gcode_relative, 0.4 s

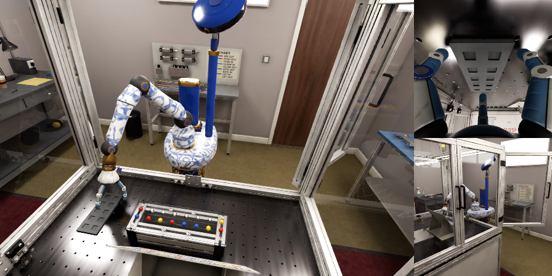R 506 -287 882, 37 -3 -93, 54 82 19, 132, tips 0 -75 146, 64 37 147, -64 37 147. Base. Camera 1169 209 1682, -85 -5 -52, -9 100 5

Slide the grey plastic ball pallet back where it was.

G91 G1 X-0.6 Y0.0 Z-3.4 A0.2 B0.1 C0.0 S132.3
